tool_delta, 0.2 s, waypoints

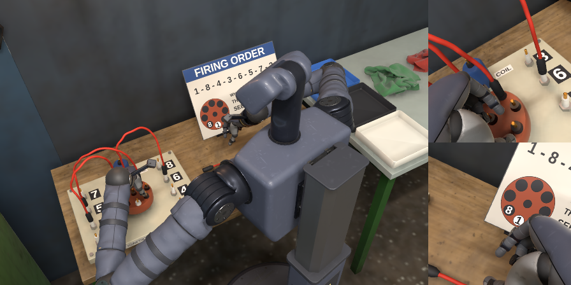R -15 1102 1146, -25 96 -11, -41 0 91, 16, tips 15 25 124, 15 69 126, 7 44 74, -10 40 66, -22 39 59. L -311 1070 891, 22 97 9, 39 -1 -92, 16, tips 15 -25 124, 15 -69 126, 7 -44 74, -10 -40 66, -21 -39 60. Base. Camera 1218, -4 70 71, 100 6 0

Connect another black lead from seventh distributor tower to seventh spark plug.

R448511486501482497499t500500500i500499500m500500500r500500500l500501499 L547487519500485505499t500500500i500500500m500500500r500500500l500500500 B500500500
